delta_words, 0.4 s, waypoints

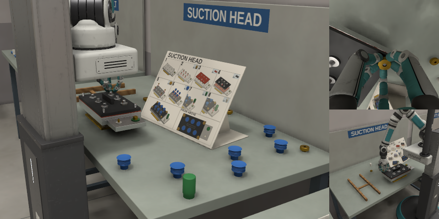R -233 429 1603, 0 100 0, 100 0 5, 23, tips 0 -19 146, 19 -6 146, 14 15 146, -13 15 146, -18 -5 146. Base. Camera 526, 0 31 95, 100 0 0

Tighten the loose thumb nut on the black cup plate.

R cw 2 close 15t501521486i470514477m473479477r519477480l530503480 B501500500
